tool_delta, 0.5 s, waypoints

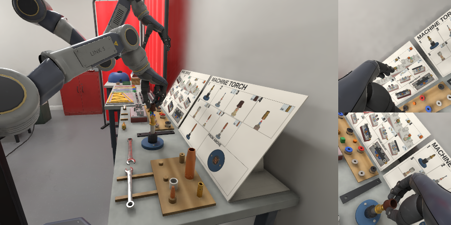R -55 158 572, 0 100 0, 74 0 68, 15, tips 16 30 124, 24 59 125, 6 60 125, -10 43 56, -22 42 51. L -64 -53 818, 0 100 0, -97 0 -23, 96, tips 15 12 123, 21 -106 124, 4 -106 125, -13 -107 122, -28 -104 102. Base. Camera 328, 1 32 95, 100 -4 0

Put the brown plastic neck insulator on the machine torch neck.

R499499512500500500486t501512497i499493498m500494498r500500500l500500500 L500500500500500500500 B500500500
